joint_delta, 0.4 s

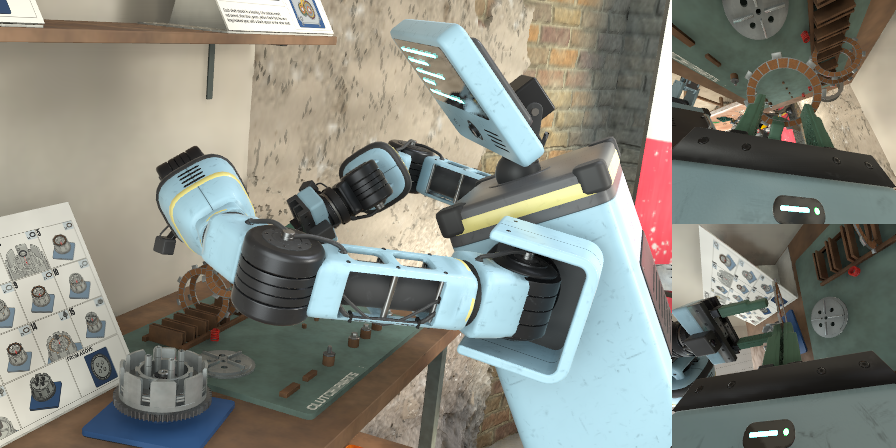R joints 125 20 -88 118 -132 63 -48, 499 84 203, 63 55 -55, -6 -67 -74, 2. L joints 125 46 -86 91 -52 72 93, 534 134 197, -6 -67 -74, 78 -50 38, 51. Torso joints 407. Base. Camera -59 1377 602, 31 -92 -24, -94 -34 9

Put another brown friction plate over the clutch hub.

R500500500500500500500498 L492488492506485484506500 B500500500
